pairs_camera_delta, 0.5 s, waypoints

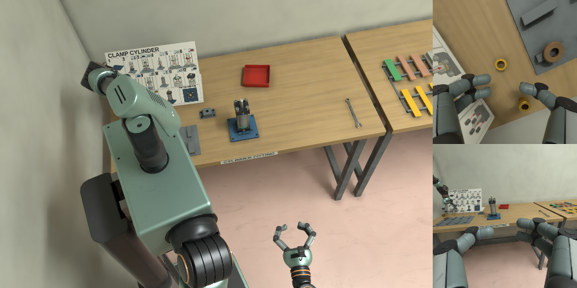R 252 267 1277, -5 -82 57, 99 -10 -5, 34, tips 0 -26 129, 12 25 131, -12 25 131. L -368 -128 1813, 13 56 81, -37 79 -49, 42, tips 0 31 129, 12 -29 131, -12 -29 131. Base. Camera 2317, -9 -54 -84

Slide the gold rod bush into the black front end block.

R: rotation rx=+0.0 ry=-0.1 rz=+0.1 grip=+1 thumb thumb_x=+0 thumb_y=+0 thumb_z=+0 index index_x=+0 index_y=+0 index_z=+0 middle middle_x=+0 middle_y=+0 middle_z=+0 | L: position x=-88 y=+27 z=+6 rotation rx=+1.7 ry=-2.3 rz=+1.0 thumb thumb_x=+0 thumb_y=+0 thumb_z=+0 index index_x=+0 index_y=+0 index_z=+0 middle middle_x=+0 middle_y=+0 middle_z=+0
